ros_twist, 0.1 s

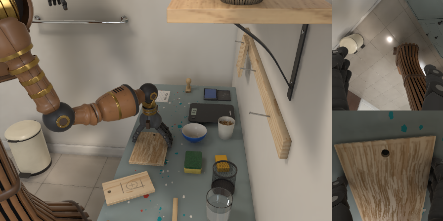R 493 -297 15, 1 -1 -100, 70 -72 1, 126, tips 0 -79 143, 23 78 145, 0 78 144, -23 78 144. L 435 370 486, 0 0 -100, 0 -100 0, 126, tips 0 76 145, 23 -74 147, 0 -74 147, -23 -74 147. Camera -31 -1119 777, 50 68 -53, 79 -61 -3

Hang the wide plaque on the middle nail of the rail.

right_twist: {linear: {x: 0.000, y: 0.000, z: 0.000}, angular: {x: 0.00, y: 0.00, z: 0.00}}
right_gripper: {position: 0.121}
right_thumb: {thumb_x: 0.000, thumb_y: 0.098, thumb_z: 0.029}
right_index: {index_x: 0.000, index_y: -0.041, index_z: 0.021}
right_middle: {middle_x: 0.000, middle_y: -0.046, middle_z: 0.023}
right_ring: {ring_x: 0.000, ring_y: -0.051, ring_z: 0.021}
left_twist: {linear: {x: 0.000, y: 0.000, z: 0.000}, angular: {x: 0.00, y: 0.00, z: 0.00}}
left_gripper: {position: 0.126}
left_thumb: {thumb_x: 0.000, thumb_y: 0.000, thumb_z: 0.000}
left_index: {index_x: 0.000, index_y: 0.000, index_z: 0.000}
left_middle: {middle_x: 0.000, middle_y: 0.000, middle_z: 0.000}
left_ring: {ring_x: 0.000, ring_y: 0.000, ring_z: 0.000}
